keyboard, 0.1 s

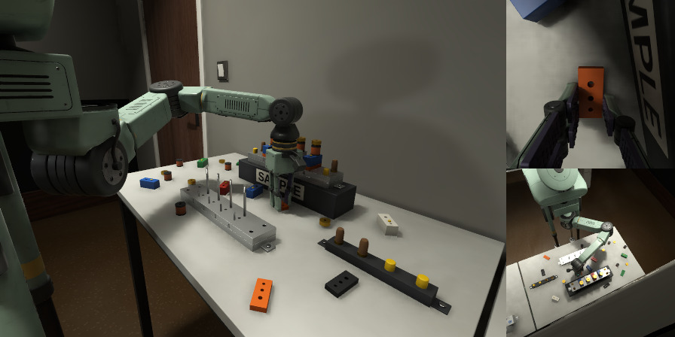R 84 305 634, 0 100 0, 91 0 42, 25. Base. Camera 1175, 0 32 95, 100 -1 0

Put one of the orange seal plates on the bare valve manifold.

> a4 r11 e1 x12
